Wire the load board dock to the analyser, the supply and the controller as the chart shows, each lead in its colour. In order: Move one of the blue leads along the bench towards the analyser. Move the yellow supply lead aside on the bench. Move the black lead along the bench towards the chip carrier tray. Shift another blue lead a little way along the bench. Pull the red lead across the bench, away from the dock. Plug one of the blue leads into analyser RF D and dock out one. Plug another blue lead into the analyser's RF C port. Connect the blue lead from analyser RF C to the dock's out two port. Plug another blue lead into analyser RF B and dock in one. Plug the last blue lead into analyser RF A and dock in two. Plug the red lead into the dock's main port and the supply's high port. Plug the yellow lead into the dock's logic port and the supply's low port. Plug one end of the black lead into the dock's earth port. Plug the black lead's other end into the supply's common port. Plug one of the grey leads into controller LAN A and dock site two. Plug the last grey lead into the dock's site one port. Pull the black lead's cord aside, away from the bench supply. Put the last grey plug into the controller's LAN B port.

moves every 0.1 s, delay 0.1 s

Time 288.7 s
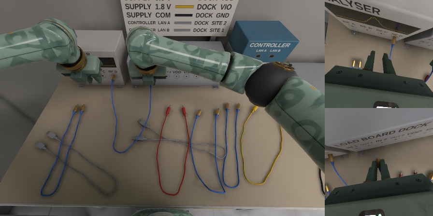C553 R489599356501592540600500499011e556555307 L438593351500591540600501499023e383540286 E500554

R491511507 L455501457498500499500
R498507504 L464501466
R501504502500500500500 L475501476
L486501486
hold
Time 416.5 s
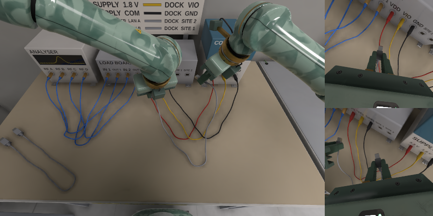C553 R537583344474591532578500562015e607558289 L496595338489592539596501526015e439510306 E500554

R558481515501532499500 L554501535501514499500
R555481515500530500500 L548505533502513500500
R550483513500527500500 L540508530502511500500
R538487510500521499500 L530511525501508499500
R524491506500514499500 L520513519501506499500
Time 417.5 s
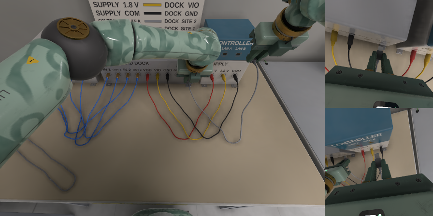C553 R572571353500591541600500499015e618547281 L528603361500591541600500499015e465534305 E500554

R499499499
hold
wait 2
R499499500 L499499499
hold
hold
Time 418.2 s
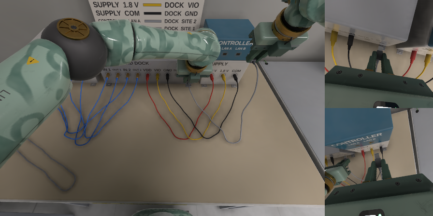C553 R572571353500591541600500499015e618547282 L528603361500591541600500499015e465534305 E500554

hold
L500500502
L501500505500501500500
L501499508
L501499509
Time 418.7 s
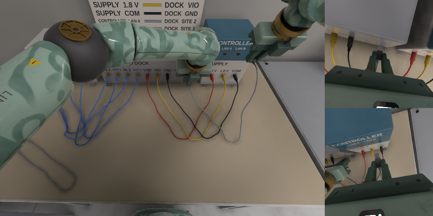C553 R572571353500591541600500499015e618547282 L528603363501591541600500498015e466535305 E500554

L500499510
L500499510501500500500
L499499511
L499499511
R500501501
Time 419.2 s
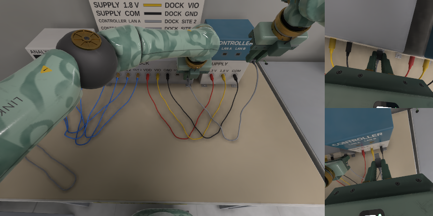C553 R572571353500591541600500499015e618547282 L528603366501592540600500498015e469537304 E500554

hold
L499499503
L499499499
hold
hold
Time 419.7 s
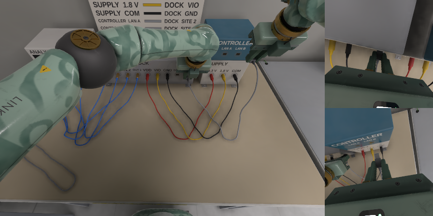C553 R572571353500591541600500499015e618547281 L528603366501591541600500498015e469537304 E500554

hold
L500499499500500500511
hold
hold
hold
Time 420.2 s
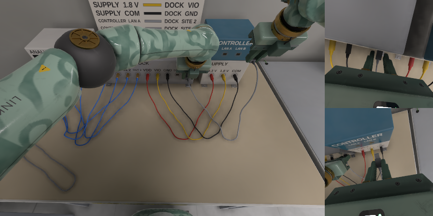C553 R572571353500591541600500499015e618547282 L528603366501591541600500498026e468537304 E500554

L500497498
L499493497
R496499500 L497487494
R489499502 L493481490
R481501506 L483480485
R473504510 L470481480e461469508
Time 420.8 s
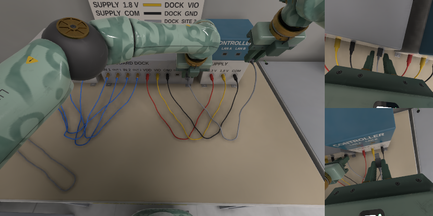C553 R570571353500591541600500499015e617547283 L527598364501591541600500498026e464533306 E500554

R470508512 L456485477e449467506
R474511513 L446491474
R482512511 L439495473499499500500
R492511507 L438496472
R498508503 L437497472
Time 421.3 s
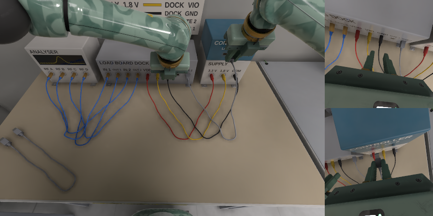C553 R558576360500591541600500499015e608549291 L504591353501591542600500498026e438518308 E500554

L437497472
L436497472
R500499499500501499500 L436497472
L438497472
L437497472
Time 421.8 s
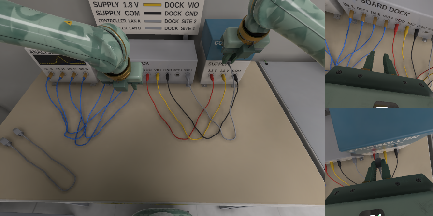C553 R557578361500591541600500499015e607550291 L471589339501591542600500498026e405513298 E500554

L437497472498499500500
L437498472
L439497472
L438497473e454531433
L438498473
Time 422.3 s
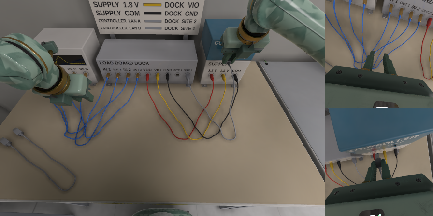C553 R557578361501591541600500499015e607550292 L438587326501591541600499499026e374519272 E500554

L438498473
L441498474
L448498477
L459498482
L472499488
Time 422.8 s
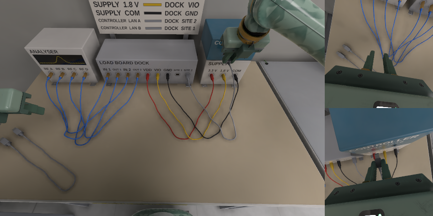C553 R557578361501591541600500499015e607550292 L410586314501591542600500499026e361539235 E500554

L483500493
L492500497499500500500
hold
hold
hold
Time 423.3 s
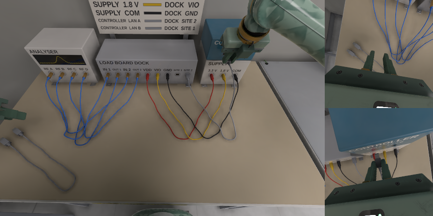C553 R557578360501591541600500498015e607550292 L399585310501591541600500499026e361544226 E500554

hold
hold
R501499500
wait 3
R500499502
R499499505500499501500
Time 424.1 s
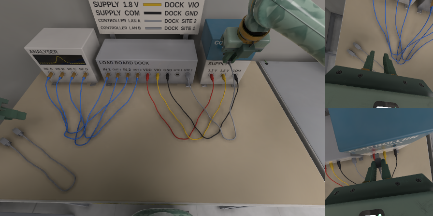C553 R558577361501591541600500498015e607550292 L399585310500591541600500499026e361544226 E500554

R499499508
R500499509
R500499510
R500499510
R500499510
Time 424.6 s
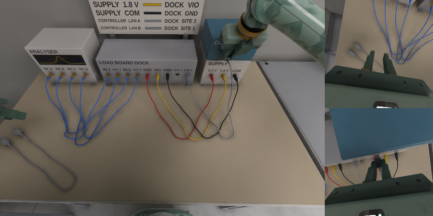C553 R557577365500592540600500499015e605550294 L399585310500591541600500499026e361544226 E500554

R500499509
R500499508
hold
R500499501
R500499498501500500500
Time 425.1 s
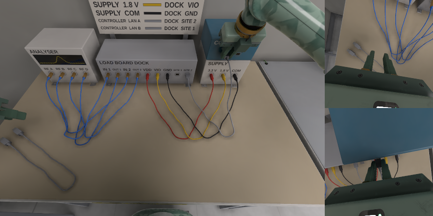C553 R558577367500592540600501499015e603550295 L399585310500591541600500499026e361544226 E500554

R500499497
hold
hold
R500499499500500500500
hold
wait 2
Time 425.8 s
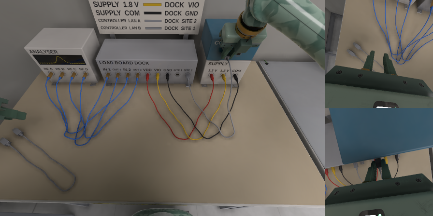C553 R558577366500591540600500499015e604550294 L399585310500591541600500499026e361544226 E500554

R500499499
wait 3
R500499499500500500511
hold
hold
R500497498 L499500501500497500500
R500493496 L497501503500493500500
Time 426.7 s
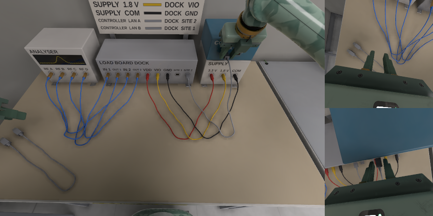C553 R558577366500591541600500499026e604550294 L399585310500591541600500499026e361544226 E500554

R497488493500499500500 L495503506500485501500
R493484490500498500500 L493505508500477501500
R484484487500495500500 L491507511500471500500
R473490484500492500500 L489508513500468500500
R459498483500489500500 L489508513500466501500
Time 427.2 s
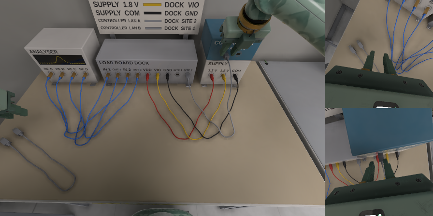C553 R554571362499591541600500503026e604547294 L396588314488591539595500530026e361539233 E500554

R449507482499486500500 L489507513499465501500
R442513481499484500500 L489507513500467500500
R440515481500484500500e470514513 L490507512500469500500e507485531
R440515480500483501500e467516512 L492505509500475500500e507486525
R440516480500483501500e464515511 L494502507500483500500
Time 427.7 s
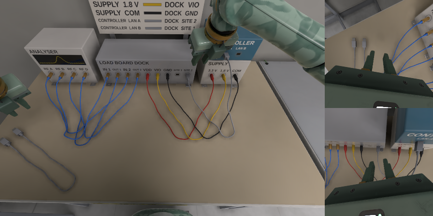C553 R528575353489592539596500527026e593549300 L391592321469592524561500579026e363532251 E500554

R440516480500483500500e462514510 L497501503500491500500
R438515480500483500500e459514508
R438515481500483501500e457514506
R440515481500483501500e456514503
R441515480500483501500 L501500499500500500500
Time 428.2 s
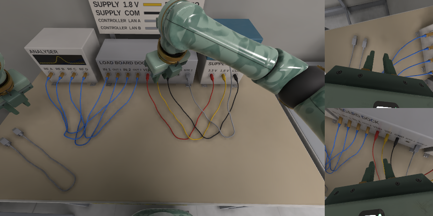C553 R499583345479592534585500553026e572556305 L389593323465592518547500588026e365529256 E500554

R440515480501483501500
R440515481501483501500
R440515481500484500500
R445514483500485500500
R452512485501487501500
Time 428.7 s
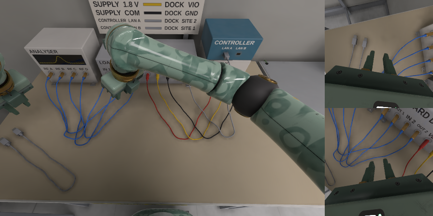C553 R467591335470592526565500576026e547561304 L390593323465592518547500588026e365529256 E500554

R464509488501489501500
R476505492501493501500
R488503496500496501500 L500499500
R496501499
hold
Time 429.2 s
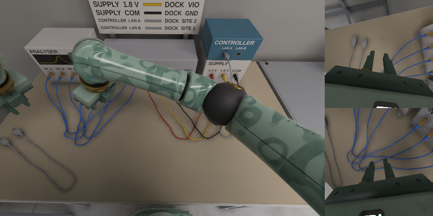C553 R446597329465592519549500587026e533562300 L390593323465592518547500588026e365529256 E500554

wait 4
L501500499
hold
hold
hold
B500502500
B498506500
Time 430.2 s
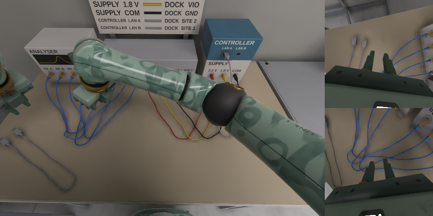C553 R446597329465592519548500587026e533562300 L390593323465592518547500588026e365529256 E500554

B496512500
B493518500
B491524500
B490529500
B489533500
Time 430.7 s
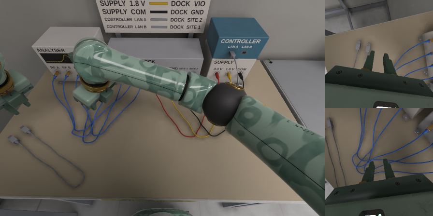C553 R446597329465592519548500587026e531562299 L390593323465592518547500588026e363529255 E500554

B487537500
B486541500
B485542500
B485543500
B485543500
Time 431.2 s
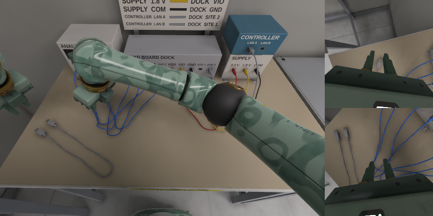C553 R446597329465592519548500587026e533562300 L390593323465592518547500588026e365529256 E500554

B485542500
B486540501
B487538501
L501499500 B488534500
B490530500
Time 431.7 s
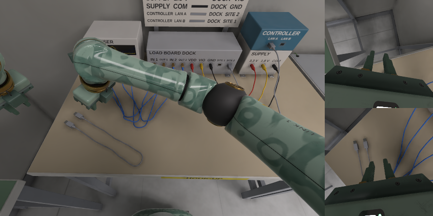C553 R446597329465592519549500587026e533562300 L390593323465592518547500588026e365529256 E500554

B492525500
B493520500
B495513500
B497507500
hold
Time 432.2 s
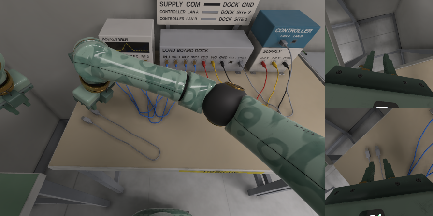C553 R446597329465592519549500587026e533562300 L390593323465592518547500588026e365529256 E500554

hold
hold
hold
R497506501
R494514503500501499500
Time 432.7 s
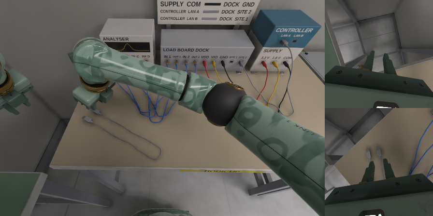C553 R446597329465592519549500587026e533562300 L390593323465592518547500588026e365529256 E500554

R490524505499501498500
R487530506499501498500
R487530506
R489525505500501499500
R493517503e489498494
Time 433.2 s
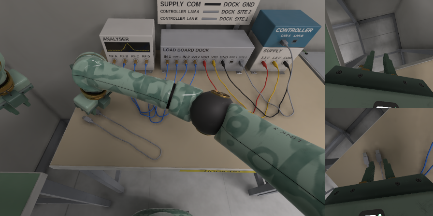C553 R442608332468593518550501587026e525564295 L390593323465592518547500588026e365529256 E500554

R496510502e496495499
R499504502e499496502
R500501501501500500474e500498501
hold
hold
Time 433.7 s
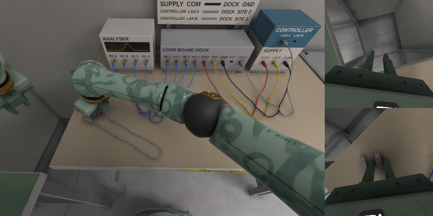C553 R439614334469593519550500586015e522563294 L390593323465592518547500588026e365529256 E500554

hold
hold
R500495499
R501489500 L501499500
R505477503 L508500500
R511467506 L517501500
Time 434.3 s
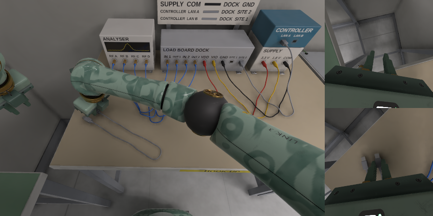C553 R439612334468593519550500586015e522562294 L390593323465592518547500588026e365529256 E500554

R522464512499500500500 L533502500
R534468520 L546503500
R546479527 L559504501
R553490531 L564505501500501500500
R554497531 L563509501
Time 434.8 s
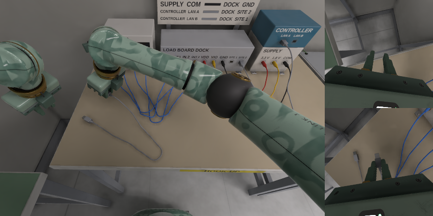C553 R455597343468593519550500586015e535558302 L413595323465592519547500588026e372524271 E500554

R548500527 L555514501e542489545
R535501520e519501504 L543518500e546479538
R522501512e517499503 L529520500e549466529
R511500505 L515516500e541470518
L507511501501500500500e527481510
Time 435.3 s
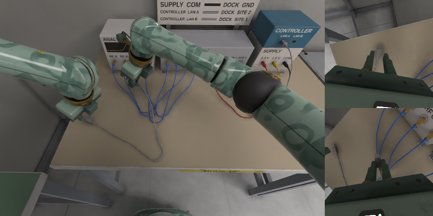C553 R473597353468593518550500587015e550559305 L435603323465592518548501588026e396514293 E500553

Le513491504
L500501499
hold
hold
L499505500e500502501
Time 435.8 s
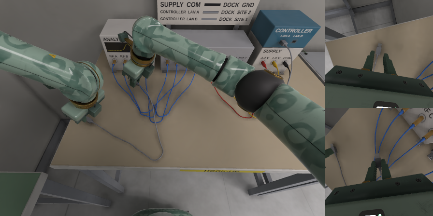C553 R475597354468593518550500586015e552558305 L437606323465592519548500588026e403509296 E500554

L497511501e503502503
L495516501e506504505
L494518502e508504506
L495516502e505506505
L496510501
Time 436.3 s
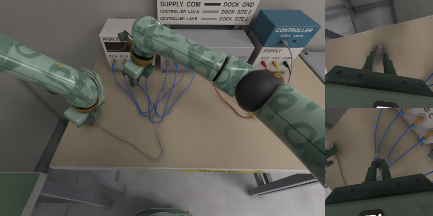C553 R475597354468593518550500586015e552558305 L434613324465592519548500588026e406510298 E500554

L498505500
L499502500500501500474
hold
L499502500500500500500
L498502499
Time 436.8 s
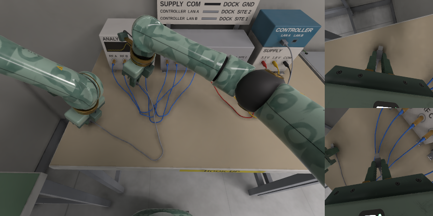C553 R475596354468593518550500586015e552558305 L434614324465592520549500587015e406511298 E500554

R501499500500501500500 L498501499
R508498500500503500500 L499498499
R519495501500506500500 L500492500e494501497
R536490502500510500500 L506480502500502500500e487500493
R551487502500515501500 L513472504500505500500e489498493
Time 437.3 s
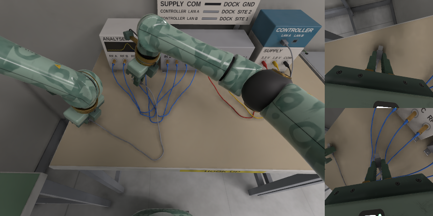C553 R479596354469593520554500584015e556558306 L434613324465592520549500587015e405511297 E500554

R560485502500518501500 L525469509500509500500e497500498
R564484503500519500500 L537470514500512500500e511497505
R565484504500519500500 L548477519500516500500e528498513
R565483504500519500500 L555485523500519500500
R565484503500519500500 L559493524500521500500
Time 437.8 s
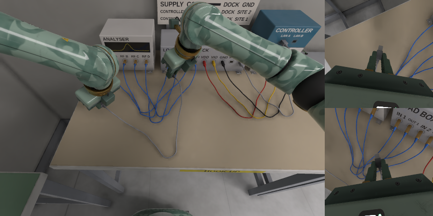C553 R512587355476592531579500561015e582556303 L452599331470592526566500575015e407510298 E500553

R565483504500520500500 L562496525501521500500
R565483503500520500500 L563498524501522499500
R565483503500519499500 L563498524501522499500
R565483503500519499500 L563498525501522499500
R566483504500520500500 L564498525501523499500
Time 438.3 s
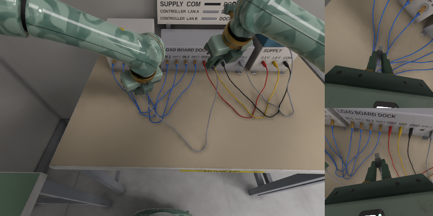C553 R546578356488592538595500530015e604549294 L485597343482592536590501545015e428514306 E500554

R563484503500519500500 L563498525501522499500
R557484503501517499500 L562498525501522500500
R543488502501513499500 L556498522501520500500
R528492501500509500500 L547499519501517499500
R513496500 L534499514501512499500
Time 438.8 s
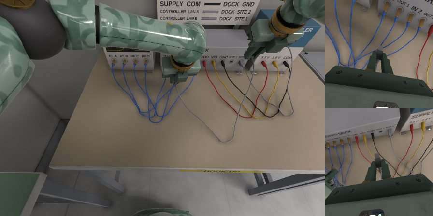C553 R572572358499591541600500502015e617543283 L513596354494592539599501512015e450526308 E500554

L521499509501508499500
L511499504
hold
hold
hold
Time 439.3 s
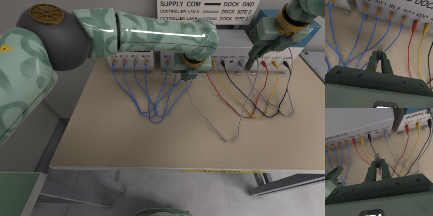C553 R576571358500591540600500499015e618542282 L524596358501592540600500499015e459530307 E500554

hold
hold
L499499500
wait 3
B501498500
B504490500
B508479500
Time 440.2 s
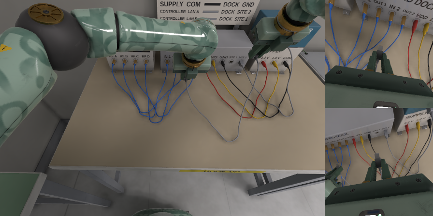C553 R576571358500591540600500499015e619542282 L524596358501592540600500499015e458530307 E500554

B512469499
B516460499
B519452500
B521448500
B522445499
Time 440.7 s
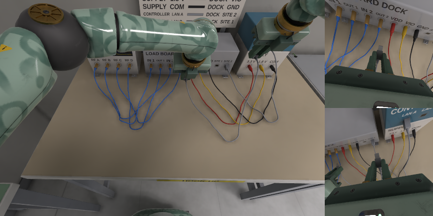C553 R576571358500591540600500499015e616542281 L524596358501592540600500499015e456530306 E500554

B521445499
B520448499
B519453499
B516461499
B512469500
